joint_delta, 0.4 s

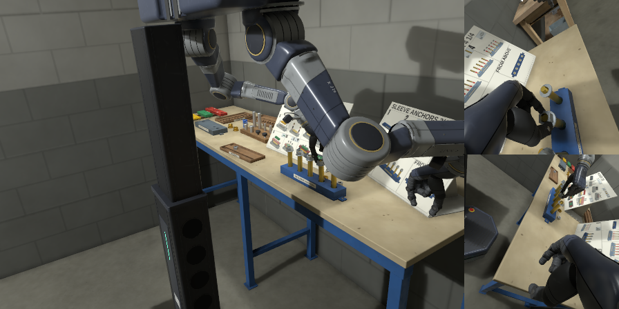R joints 84 50 -80 67 86 -90 -102, 376 -406 143, 0 0 -100, 14 99 0, 23, tips 16 20 124, 15 73 125, 7 43 74, -10 41 66, -21 39 60. L joints 41 50 -103 86 62 -42 -21, 432 17 119, 0 0 -100, -37 93 0, 5, tips 18 -32 124, 16 -61 124, 7 -45 63, -10 -42 56, -22 -42 51. Torso joints 809. Base. Camera -358 -833 595, 42 83 -35, 87 -48 -8

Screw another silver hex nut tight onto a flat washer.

R499500500500500500501499t500500500i500500500m500500500r500500500l500500500 L394548561352806372030495t497480493i503519493m500500500r500500500l500500500 B500500500
